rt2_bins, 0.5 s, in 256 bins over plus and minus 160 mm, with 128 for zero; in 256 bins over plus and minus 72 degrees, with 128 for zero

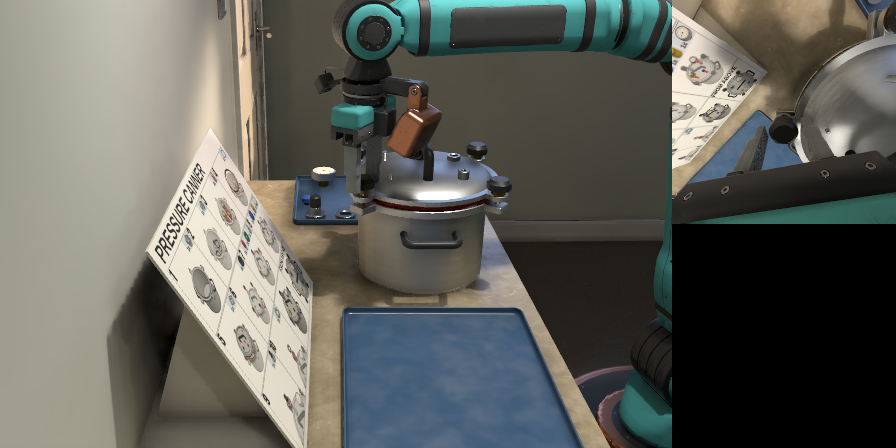R 681 72 1050, 0 0 -100, -61 -79 0, 47. Camera 820 1115 1439, -9 -91 -40, -100 9 0

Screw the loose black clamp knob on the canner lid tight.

0 128 128 128 128 128 128 239
